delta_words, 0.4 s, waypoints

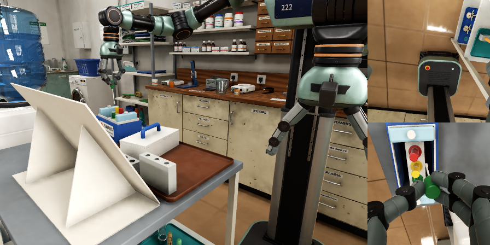R -282 103 942, -4 100 -3, -73 -5 -68, 5, tips 0 -11 145, 12 10 146, -12 12 146. L 221 163 354, 0 100 0, -80 0 60, 126, tips 0 75 145, 12 -74 147, -12 -74 147. Base. Camera 1201, 0 28 96, 100 0 0

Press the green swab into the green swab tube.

R left 23 down 23 away 63 cw 1 close 5t500513494i500490496m500490496 L right 0 B500499500
